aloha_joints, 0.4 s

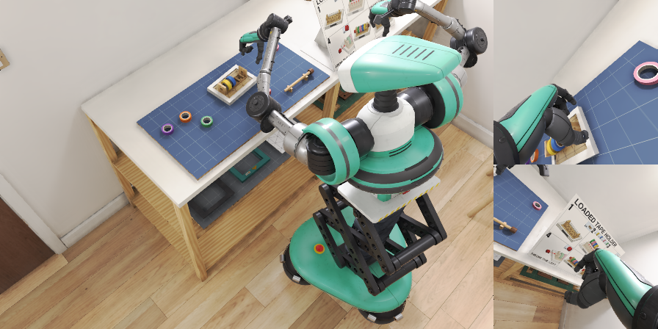R joints 94 70 -35 132 -104 112 -136, 434 -279 1032, 0 -21 -98, 100 0 1, 28, tips 15 17 125, 15 76 125, 6 44 74, -10 40 66, -21 39 59. L joints 91 10 -56 65 23 -100 49, 704 104 880, -7 22 -97, -95 -31 0, 40, tips 15 -9 124, 15 -84 126, 7 -44 74, -10 -40 66, -21 -39 60. Torso joints 131. Base. Camera -451 776 2105, 49 -27 -83, -51 -86 -2
[1.593, 0.175, -0.979, 1.136, 0.399, -1.742, 0.848, 0.41, 0.015, -0.009, 0.124, 0.015, -0.084, 0.126, 0.007, -0.044, 0.074, -0.010, -0.040, 0.066, -0.021, -0.039, 0.060, 1.643, 1.225, -0.619, 2.304, -1.809, 1.958, -2.371, 0.29, 0.015, 0.017, 0.125, 0.015, 0.076, 0.125, 0.006, 0.044, 0.074, -0.010, 0.040, 0.066, -0.021, 0.039, 0.059, 0.131, 0.000, 0.000, 0.000]

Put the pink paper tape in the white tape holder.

[1.513, 0.153, -0.872, 1.157, 0.431, -1.558, 0.988, 0.42, 0.015, -0.009, 0.124, 0.015, -0.084, 0.126, 0.007, -0.044, 0.074, -0.010, -0.040, 0.066, -0.021, -0.039, 0.059, 1.641, 1.227, -0.620, 2.304, -1.809, 1.956, -2.371, 0.29, 0.015, 0.017, 0.125, 0.015, 0.076, 0.125, 0.006, 0.044, 0.073, -0.010, 0.040, 0.065, -0.021, 0.039, 0.059, 0.131, 0.000, 0.000, 0.000]
